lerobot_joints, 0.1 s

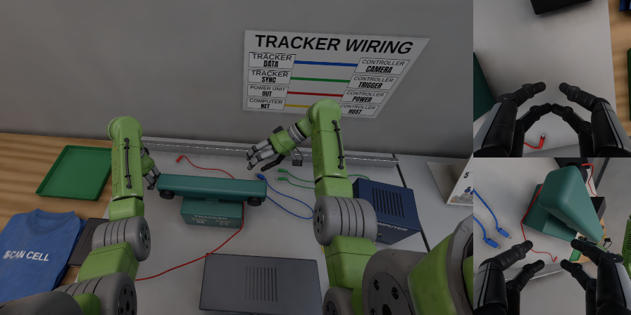R joints 12 -4 73 25 97 -137 -60, 516 -115 1036, -9 71 -70, -28 65 70, 59, tips 18 -38 147, 18 38 147, -18 21 146, -18 -21 147. L joints 7 17 24 61 47 -135 -73, 548 272 926, -9 5 -99, 43 90 0, 20, tips 18 18 146, 18 -18 147, -18 -7 144, -18 5 142. Torso joints 830. Base. Head -6 55. Camera 106 -7 1666, 57 -6 -82, -11 -99 0
{"right_j1.pos": 11.8, "right_j2.pos": -3.6, "right_j3.pos": 73.0, "right_j4.pos": 25.4, "right_j5.pos": 96.6, "right_j6.pos": -136.6, "right_j7.pos": -59.8, "right_grip.pos": 47, "right_thumb_x.pos": 18.3, "right_thumb_y.pos": -37.8, "right_thumb_z.pos": 146.8, "right_index_x.pos": 18.4, "right_index_y.pos": 37.5, "right_index_z.pos": 146.9, "right_middle_x.pos": -18.4, "right_middle_y.pos": 21.0, "right_middle_z.pos": 146.4, "right_ring_x.pos": -18.4, "right_ring_y.pos": -20.9, "right_ring_z.pos": 146.5, "left_j1.pos": 7.3, "left_j2.pos": 16.9, "left_j3.pos": 24.1, "left_j4.pos": 60.6, "left_j5.pos": 46.9, "left_j6.pos": -135.1, "left_j7.pos": -73.4, "left_grip.pos": 16, "left_thumb_x.pos": 18.4, "left_thumb_y.pos": 18.0, "left_thumb_z.pos": 146.4, "left_index_x.pos": 18.4, "left_index_y.pos": -18.0, "left_index_z.pos": 147.0, "left_middle_x.pos": -18.4, "left_middle_y.pos": -7.1, "left_middle_z.pos": 143.5, "left_ring_x.pos": -18.4, "left_ring_y.pos": 5.3, "left_ring_z.pos": 142.2, "t1.pos": 830.3, "forward.pos": 0.0, "left.pos": 0.0, "turn_left.pos": 0.0, "pan.pos": -6.1, "tilt.pos": 54.9}

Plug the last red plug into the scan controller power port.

{"right_j1.pos": 11.8, "right_j2.pos": -3.4, "right_j3.pos": 72.8, "right_j4.pos": 25.4, "right_j5.pos": 96.5, "right_j6.pos": -136.5, "right_j7.pos": -59.8, "right_grip.pos": 48, "right_thumb_x.pos": 18.3, "right_thumb_y.pos": -38.2, "right_thumb_z.pos": 147.0, "right_index_x.pos": 18.4, "right_index_y.pos": 37.8, "right_index_z.pos": 147.0, "right_middle_x.pos": -18.4, "right_middle_y.pos": 21.5, "right_middle_z.pos": 146.4, "right_ring_x.pos": -18.4, "right_ring_y.pos": -21.0, "right_ring_z.pos": 146.5, "left_j1.pos": 7.2, "left_j2.pos": 17.0, "left_j3.pos": 24.0, "left_j4.pos": 60.4, "left_j5.pos": 46.8, "left_j6.pos": -135.0, "left_j7.pos": -73.2, "left_grip.pos": 16, "left_thumb_x.pos": 18.4, "left_thumb_y.pos": 17.9, "left_thumb_z.pos": 146.4, "left_index_x.pos": 18.4, "left_index_y.pos": -17.2, "left_index_z.pos": 147.1, "left_middle_x.pos": -18.4, "left_middle_y.pos": -2.5, "left_middle_z.pos": 141.0, "left_ring_x.pos": -18.4, "left_ring_y.pos": 1.5, "left_ring_z.pos": 140.0, "t1.pos": 830.3, "forward.pos": 1.1, "left.pos": 0.2, "turn_left.pos": -0.1, "pan.pos": -6.1, "tilt.pos": 54.8}
